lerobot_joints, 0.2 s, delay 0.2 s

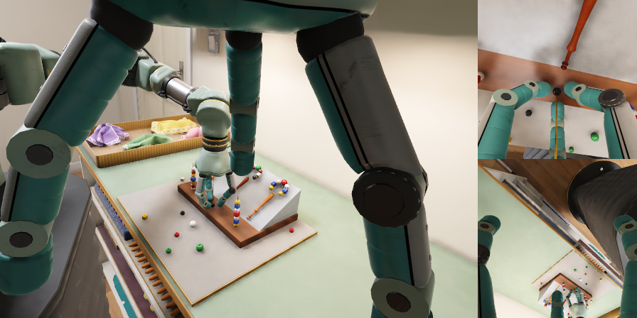R joints 120 42 -78 123 -99 129 96, 330 -170 360, 0 0 -100, -57 82 0, 142, tips 0 -82 147, 71 41 147, -71 41 147. L joints 89 60 -105 111 -123 91 0, 441 326 48, 0 0 -100, 91 -42 0, 21, tips 0 18 147, 16 -9 146, -16 -9 147. Torso joints 332. Base. Camera 299 -282 448, 29 87 -41, 95 -29 7
{"right_j1.pos": 120.1, "right_j2.pos": 41.7, "right_j3.pos": -78.2, "right_j4.pos": 122.5, "right_j5.pos": -99.3, "right_j6.pos": 128.8, "right_j7.pos": 96.3, "right_grip.pos": 100, "right_thumb_x.pos": 0.0, "right_thumb_y.pos": -81.8, "right_thumb_z.pos": 146.7, "right_index_x.pos": 70.7, "right_index_y.pos": 40.7, "right_index_z.pos": 146.7, "right_middle_x.pos": -70.8, "right_middle_y.pos": 40.7, "right_middle_z.pos": 146.7, "left_j1.pos": 89.3, "left_j2.pos": 60.0, "left_j3.pos": -104.5, "left_j4.pos": 111.2, "left_j5.pos": -122.8, "left_j6.pos": 90.7, "left_j7.pos": 0.1, "left_grip.pos": 15, "left_thumb_x.pos": 0.0, "left_thumb_y.pos": 18.5, "left_thumb_z.pos": 146.9, "left_index_x.pos": 15.9, "left_index_y.pos": -9.0, "left_index_z.pos": 146.2, "left_middle_x.pos": -16.1, "left_middle_y.pos": -9.0, "left_middle_z.pos": 146.8, "t1.pos": 332.3, "forward.pos": 0.0, "left.pos": 0.0, "turn_left.pos": 0.0}

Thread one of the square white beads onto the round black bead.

{"right_j1.pos": 120.1, "right_j2.pos": 41.7, "right_j3.pos": -78.2, "right_j4.pos": 122.5, "right_j5.pos": -99.3, "right_j6.pos": 128.8, "right_j7.pos": 96.3, "right_grip.pos": 100, "right_thumb_x.pos": 0.0, "right_thumb_y.pos": -81.8, "right_thumb_z.pos": 146.7, "right_index_x.pos": 70.7, "right_index_y.pos": 40.7, "right_index_z.pos": 146.8, "right_middle_x.pos": -70.7, "right_middle_y.pos": 40.7, "right_middle_z.pos": 146.8, "left_j1.pos": 93.5, "left_j2.pos": 60.7, "left_j3.pos": -103.9, "left_j4.pos": 111.8, "left_j5.pos": -121.2, "left_j6.pos": 94.8, "left_j7.pos": -2.5, "left_grip.pos": 15, "left_thumb_x.pos": 0.0, "left_thumb_y.pos": 18.4, "left_thumb_z.pos": 146.9, "left_index_x.pos": 15.9, "left_index_y.pos": -9.1, "left_index_z.pos": 146.1, "left_middle_x.pos": -16.0, "left_middle_y.pos": -8.8, "left_middle_z.pos": 146.8, "t1.pos": 332.3, "forward.pos": 0.2, "left.pos": 0.0, "turn_left.pos": 0.0}
